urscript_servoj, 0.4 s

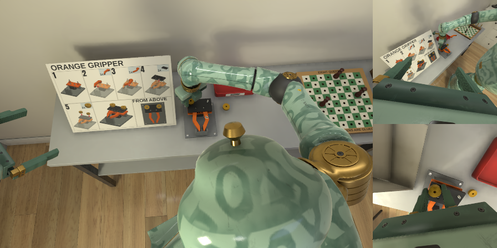R joints 62 28 -73 80 94 -103 -108, 505 -163 87, 0 0 -100, 16 -99 0, 32. L joints 51 72 -17 113 -86 91 -68, 422 267 466, 27 -77 -57, -96 -24 -13, 110. Torso joints 382. Base. Camera 97 67 993, 34 -17 -93, -47 -88 -1
servoj([1.0852, 0.4826, -1.2797, 1.3949, 1.6375, -1.7974, -1.8805]) # right
rq_move(181) # right
servoj([0.8981, 1.2517, -0.3015, 1.9760, -1.5088, 1.5902, -1.1828]) # left
rq_move(0) # left
set_torso([0.382])
set_base([0.000, 0.000, 0.0000])

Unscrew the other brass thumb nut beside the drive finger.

servoj([1.0798, 0.4815, -1.2755, 1.3934, 1.6319, -1.7967, -2.0650]) # right
rq_move(153) # right
servoj([0.8991, 1.2509, -0.3024, 1.9751, -1.5095, 1.5909, -1.1831]) # left
set_base([0.000, 0.000, 0.0006])
